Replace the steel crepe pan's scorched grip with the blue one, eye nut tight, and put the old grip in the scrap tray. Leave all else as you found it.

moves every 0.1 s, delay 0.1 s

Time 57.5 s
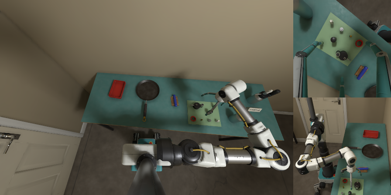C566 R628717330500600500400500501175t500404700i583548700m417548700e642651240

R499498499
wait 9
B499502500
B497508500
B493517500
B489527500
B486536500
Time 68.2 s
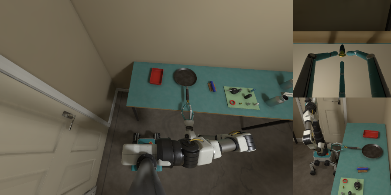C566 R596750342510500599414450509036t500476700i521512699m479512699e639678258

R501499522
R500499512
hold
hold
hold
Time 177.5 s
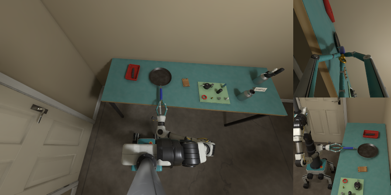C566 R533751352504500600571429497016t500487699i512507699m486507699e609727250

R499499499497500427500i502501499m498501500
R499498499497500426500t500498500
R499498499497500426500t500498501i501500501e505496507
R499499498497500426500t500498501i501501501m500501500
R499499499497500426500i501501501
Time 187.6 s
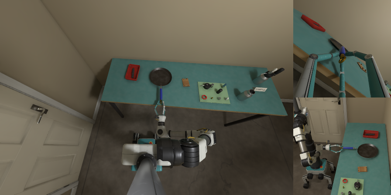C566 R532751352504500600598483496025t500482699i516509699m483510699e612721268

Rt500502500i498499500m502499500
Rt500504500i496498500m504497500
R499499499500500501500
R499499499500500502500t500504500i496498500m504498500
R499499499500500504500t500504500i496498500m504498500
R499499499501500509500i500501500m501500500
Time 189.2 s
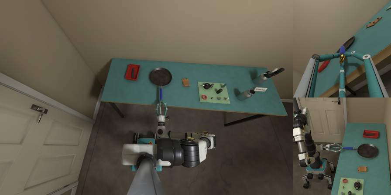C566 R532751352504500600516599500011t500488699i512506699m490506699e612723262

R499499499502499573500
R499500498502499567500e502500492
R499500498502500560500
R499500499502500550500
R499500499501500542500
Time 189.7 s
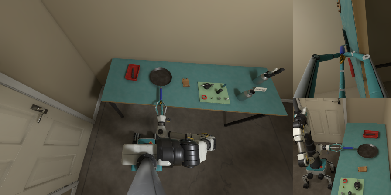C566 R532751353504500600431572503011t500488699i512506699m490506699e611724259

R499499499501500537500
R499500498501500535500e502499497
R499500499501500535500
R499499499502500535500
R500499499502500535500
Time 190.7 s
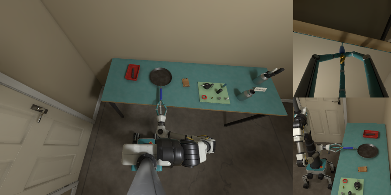C566 R532751353504500600405470504011t500489699i512505699m491507699e610725255

R499499499501500527500
R499499499501499520500i476493490m515484492
R499498499501500514500
R499498499501500512500i477496492m515482492
R499498499501500511500t501514495i476497492m514481492
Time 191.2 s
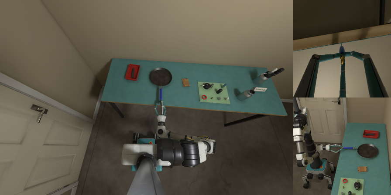C566 R532751353504500600423436503011t500489698i512503699m491509699e610726254

R499499498501500511500
R499499499500500497500t501514495i475498492m513480492
hold
Rt501514494i475500491m513479491
hold
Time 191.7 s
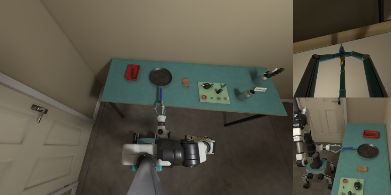C566 R532751353504500600426433503011t500489698i511503699m490508699e610726253

hold
R499498499500500498500t500508498i487498496m509489496
R499498499500500497500t500501500i499500500m501499500
R499498499500500495500t500499500i501500500m500501500
R499498499500500494500t500499500i501501500m499501500
R499499499500500494500t500499500i501502500m498501500
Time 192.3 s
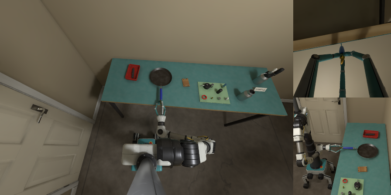C566 R532751353504500600424435503013t500487699i513503699m490508699e610726253

R499499498500500494500t500498500i501502500m497501500
R499499491t500491500i507507500m492503500
R499499481t500485500i511509500m488505500
R499494468t500485501i512509500m487506500
R498486460e509493485
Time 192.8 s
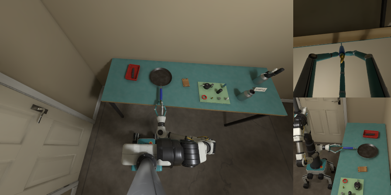C566 R532751351504500600419441503026t500480699i518508699m484511699e610726252

R498471460m496502500
R499458465i501501500
R500452472
R499455477
R499465482
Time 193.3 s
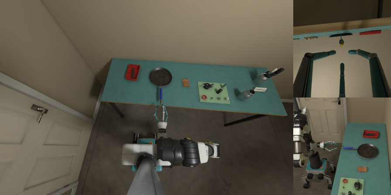C566 R532739335504500600419441503050t500468700i527515699m473516699e615722246

R498474486
R498485491
hold
hold
hold
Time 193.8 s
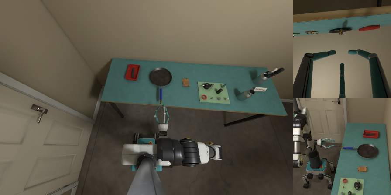C566 R532728330504500600419441503050t500468700i527515699m473516699e616721243

R499499500
hold
hold
hold
hold
R498499500
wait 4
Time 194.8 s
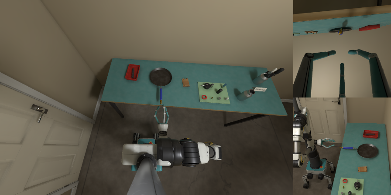C566 R532728330504500600419441503050t500468700i527515699m473516699e616721243

hold
hold
hold
hold
hold
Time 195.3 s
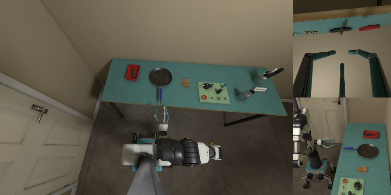C566 R532728330504500600419441503050t500468700i527515699m473516699e616721243

done
